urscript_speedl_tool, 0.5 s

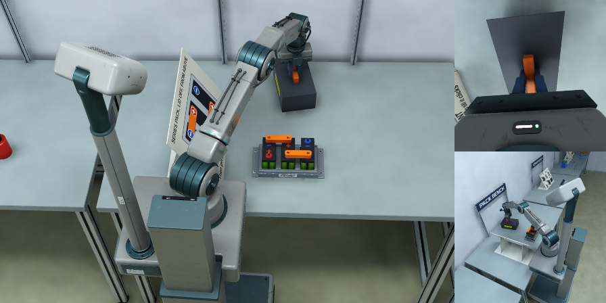R 160 1564 1584, 0 100 0, 99 0 12, 18. Base. Camera 1660, -4 79 62, 100 5 0

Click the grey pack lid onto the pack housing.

speedl(in_tool([-0.014, -0.005, -0.094, 0.00, 0.00, 0.02]), a=5)
rq_move(254)
set_base([0.000, 0.000, 0.000])
